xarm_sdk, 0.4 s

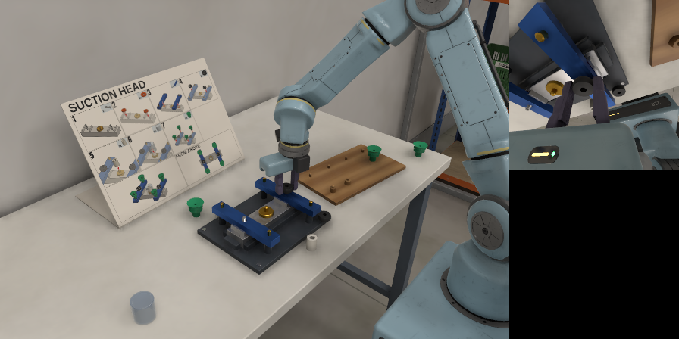R 501 52 936, 0 0 -100, -33 -94 0, 29. Base. Camera -38 772 1535, 57 -63 -53, -74 -67 0
arm.set_servo_cartesian([501.3, 51.9, 936.3, -179.9, -0.1, -19.2])
arm.set_gripper_position(342)
base.move(0.0, 0.0, 0.0)

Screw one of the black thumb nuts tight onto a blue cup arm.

arm.set_servo_cartesian([493.3, 60.2, 937.7, -179.9, 0.2, -64.8])
arm.set_gripper_position(225)
base.move(0.0, -0.2, 0.0)
